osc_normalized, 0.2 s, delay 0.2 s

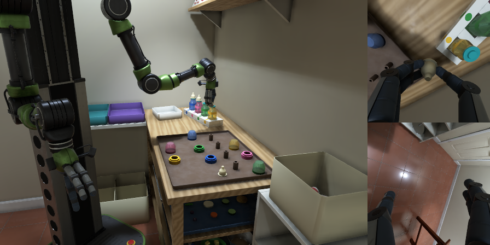R 471 -319 947, 66 -17 -73, 71 -18 68, 126, tips 0 -75 146, 12 74 147, -12 74 147. L 337 692 973, 0 0 -100, -5 100 0, 20, tips 0 20 145, 12 -17 147, -12 -17 147. Base. Camera 994 -642 1350, -51 80 -32, 84 54 0

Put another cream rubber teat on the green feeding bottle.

[0.000, 0.002, 0.001, 0.000, 0.000, 0.000, -1.00, 0.000, 0.000, 0.000, 0.000, 0.000, 0.000, 0.000, 0.000, 0.000, -0.168, 0.224, 0.002, 0.005, 0.007, 0.072, 0.91, 0.000, 0.000, 0.000, 0.000, 0.000, 0.000, 0.000, 0.000, 0.000, 0.000, 0.000, 0.000]
